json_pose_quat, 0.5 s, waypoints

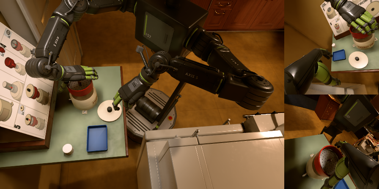R 497 -109 160, -2 -1 -100, -98 18 2, 96, tips 15 -32 110, 21 125 111, 4 126 112, -12 127 108, -29 119 90. L 434 136 214, 1 0 -100, -95 32 -1, 83, tips 15 3 124, 24 -96 125, 7 -96 125, -10 -40 66, -22 -39 60. Base. Camera 716 389 879, -44 -30 -85, -66 74 8
{"right": {"position": [0.497, -0.109, 0.160], "rotation": [0.010, 0.640, -0.769, -0.002], "gripper": 0.096, "thumb": [0.015, -0.032, 0.110], "index": [0.021, 0.125, 0.111], "middle": [0.004, 0.126, 0.112], "ring": [-0.012, 0.127, 0.108], "little": [-0.029, 0.119, 0.090]}, "left": {"position": [0.434, 0.136, 0.214], "rotation": [0.006, -0.584, 0.812, -0.003], "gripper": 0.083, "thumb": [0.015, 0.003, 0.124], "index": [0.024, -0.096, 0.125], "middle": [0.007, -0.096, 0.125], "ring": [-0.010, -0.040, 0.066], "little": [-0.022, -0.039, 0.060]}, "base": [0.000, 0.000, 0.000]}

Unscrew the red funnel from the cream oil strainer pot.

{"right": {"position": [0.494, -0.113, 0.161], "rotation": [0.009, 0.370, -0.929, -0.003], "middle": [0.004, 0.127, 0.112], "little": [-0.029, 0.121, 0.087]}, "left": {"position": [0.433, 0.135, 0.214], "little": [-0.021, -0.039, 0.060]}}
